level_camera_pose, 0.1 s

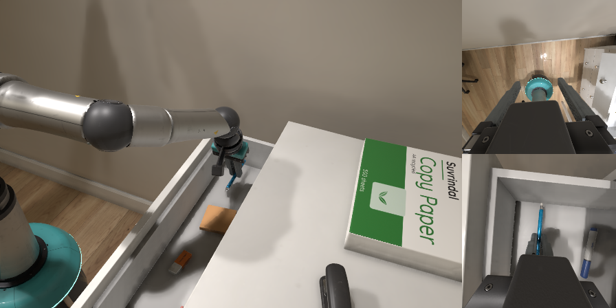R 24 747 792, 14 94 31, 92 0 -40, 8. L -422 405 1139, 0 100 0, 92 0 -40, 80. Camera 802, 1 65 76, 100 -1 0
R506687448514594531592500460008 L394601535500600500592500460080

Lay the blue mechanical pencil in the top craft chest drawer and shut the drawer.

R506687448514594531592500460006
